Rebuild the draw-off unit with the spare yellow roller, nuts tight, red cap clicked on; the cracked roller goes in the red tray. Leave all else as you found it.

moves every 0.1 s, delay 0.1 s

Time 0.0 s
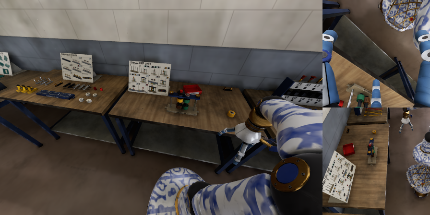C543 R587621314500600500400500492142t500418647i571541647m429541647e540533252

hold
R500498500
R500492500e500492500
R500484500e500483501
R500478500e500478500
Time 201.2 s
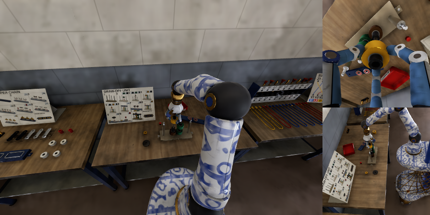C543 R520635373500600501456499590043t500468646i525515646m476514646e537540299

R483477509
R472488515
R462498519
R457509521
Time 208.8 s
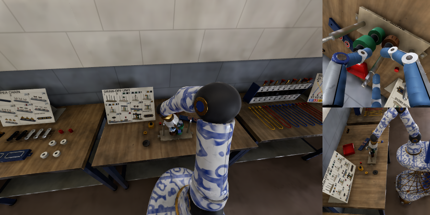C543 R522656367535590527406534508047t500483646i515509646m448530647e528542302

R500536500
R500533500
R500530500
R500523500e497512516
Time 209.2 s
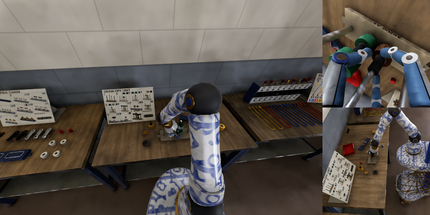C543 R522671367535590527406534508047t500483646i515509646m448530647e525548312

R500515499
R500507499
hold
hold
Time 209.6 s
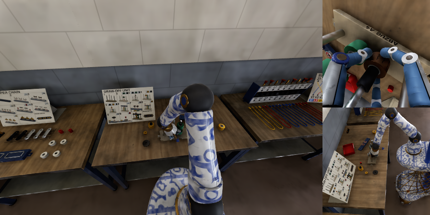C543 R522676366535590527406534508047t500483646i515509646m448530647e524550315

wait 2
Rt500502500i498499500m502499500
Rt500504500i496498500m504497500
Rt500504500
Rt500504500i496498500m504497500
Rt500504500i496497500m504498500
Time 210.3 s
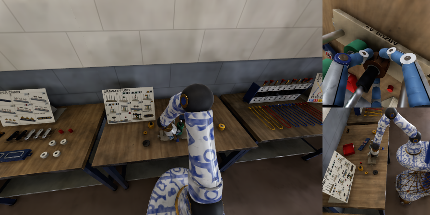C543 R522676366535590527406534508040t500486646i512507646m451528647e525550315

Rt500504500i496497500m500500499
Rt500505500i500499500
Rt500502499i496498498m505497500
Rt500505497i491496495m512493500
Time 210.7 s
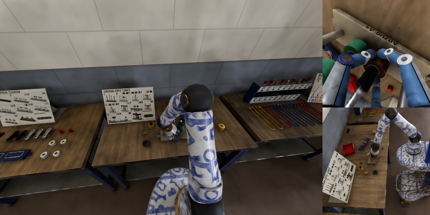C543 R522676366535590527406534508036t500490647i510505647m451528646e525550315

Rt500505496i490495494m514492500
Rm512493500
hold
Ri491497495m512493499
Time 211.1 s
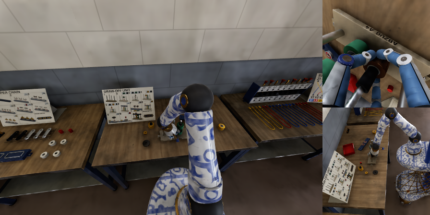C543 R522676366535590527406534507033t500491645i508504646m453527646e525550315

hold
Rt500505497m513492499
R501498500t500506497i490497495
R501492500
R500484500i489497494m514491499
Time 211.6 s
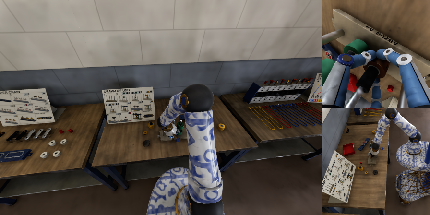C543 R522675366535590527406534507033t500491645i509504646m453528646e525550314

R500475500t500507497i487496493m516490499
R500470500
R500467500
R500467500i487497493m516490498
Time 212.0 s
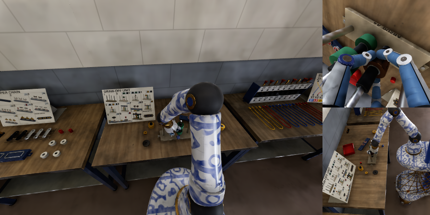C543 R522663366535590528406534507032t500491645i508503646m453527647e528544306

R500467500
R500466500
R500466500
R500466500
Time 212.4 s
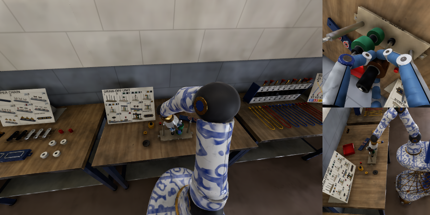C543 R522649366535590528406534507032t500492645i508503645m453527647e530539296

R500467500
R500467500
R500467501500501500500i488499494
R499468504500502501500
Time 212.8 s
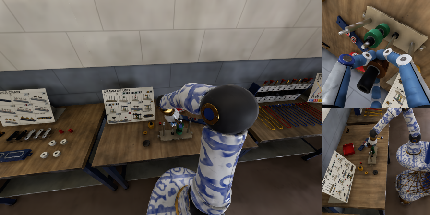C543 R522635367535590528406534508031t500492645i508503645m453527647e530535287

R496476514500506502500
R494483525499511503500
R491492538499517503500
R488499547499522504500
